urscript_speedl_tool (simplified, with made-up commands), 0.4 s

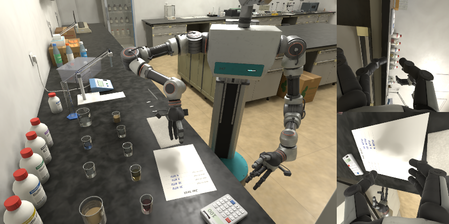R 43 606 776, 10 90 -43, -21 44 87, 73, tips 0 -46 145, 23 44 147, 0 44 147, -23 44 147. L 370 689 652, -87 0 -49, 0 -100 0, 26, tips 0 23 144, 23 -103 129, 0 -21 146, -23 -103 129. Base. Camera 706, 0 51 86, 100 1 0

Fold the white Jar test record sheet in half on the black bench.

right: speedl(in_tool([0.000, 0.000, 0.000, 0.00, 0.00, 0.00]), a=5)
right: rq_move(106)
right: set_thumb([0.000, 0.000, 0.000])
right: set_index([0.000, 0.000, 0.000])
right: set_middle([0.000, 0.000, 0.000])
right: set_ring([0.000, 0.000, 0.000])
left: speedl(in_tool([0.001, -0.006, 0.010, -0.01, 0.00, 0.00]), a=5)
left: rq_move(201)
left: set_thumb([0.000, 0.000, 0.000])
left: set_index([0.000, 0.000, 0.000])
left: set_middle([0.000, 0.000, 0.000])
left: set_ring([0.000, 0.000, 0.000])
set_base([0.000, 0.000, 0.000])
